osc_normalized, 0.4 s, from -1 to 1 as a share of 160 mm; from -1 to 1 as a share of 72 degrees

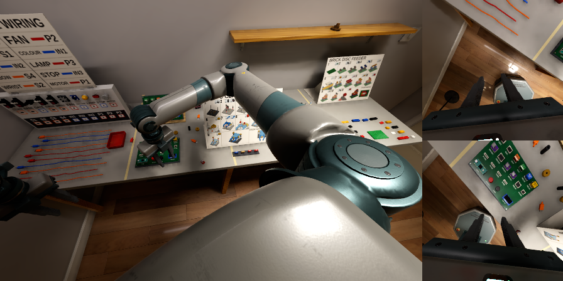R 482 -37 125, 0 0 -100, 29 -96 0, 50. L 505 355 126, 0 0 -100, 27 -96 0, 50. Base. Head -33 54. Camera 117 -38 695, 49 -32 -81, -55 -84 0

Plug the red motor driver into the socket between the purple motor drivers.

[-0.062, -0.205, -0.016, 0.001, 0.000, -0.505, 0.35, 0.000, 0.000, 0.000, 0.000, 0.000, 0.000, 0.22, 0.000, 0.000, 0.000, 0.000, 0.000]
